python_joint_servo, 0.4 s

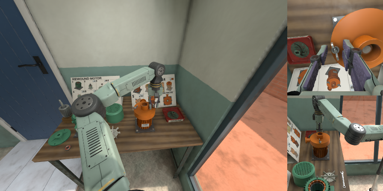R joints -28 102 77 92 77 102 123, 720 -174 187, 0 0 -100, 18 98 0, 34. Torso joints 611. Base. Camera 243 -16 600, 82 -15 -56, -18 -98 0
arm.servo_j([-0.492, 1.775, 1.347, 1.612, 1.348, 1.781, 2.150])
arm.gripper.move(0.034)
torso.move(0.611)
base.move(0.000, 0.000, 0.000)

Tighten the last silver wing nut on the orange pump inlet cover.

arm.servo_j([-0.535, 1.891, 1.335, 1.603, 1.246, 1.726, 2.015])
